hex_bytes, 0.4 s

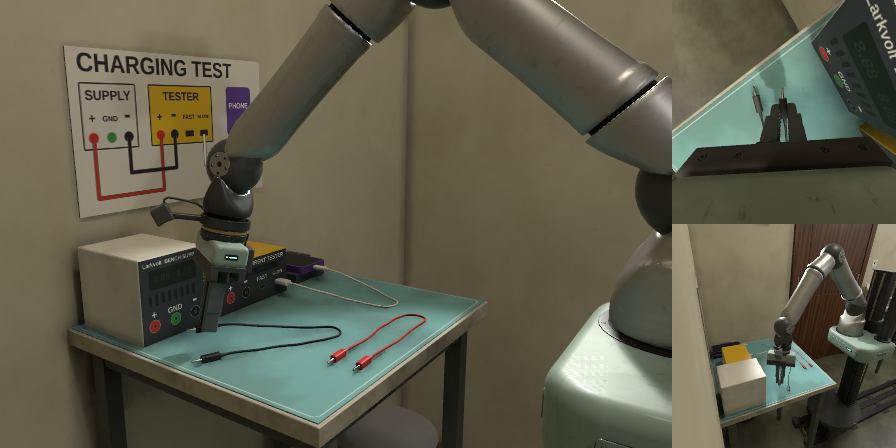R -182 298 770, -19 98 -9, -43 0 90, 9. Base. Camera 341, 0 20 98, 100 0 0

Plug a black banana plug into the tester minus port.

6BB8F772E7667E9B13FFB800800800
